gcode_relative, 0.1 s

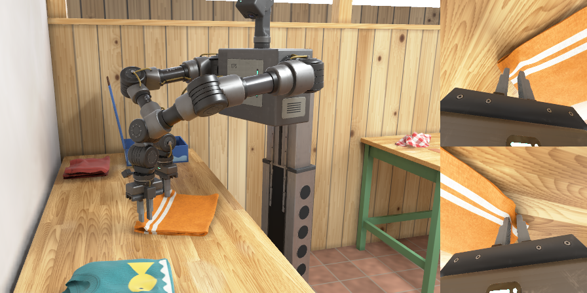R 410 -131 33, 0 0 -100, 9 -100 0, 14. L 586 65 48, 1 -1 -100, -100 -9 -1, 19. Base. Camera 1099 1218 590, -56 -79 -24, -82 57 0

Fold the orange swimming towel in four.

T1 G91 G1 X-0.1 Y-2.5 Z0.9 A0.0 B0.0 C0.0 S22.4
T2 G91 G1 X2.3 Y0.1 Z1.0 A-0.1 B-0.2 C0.0 S24.9
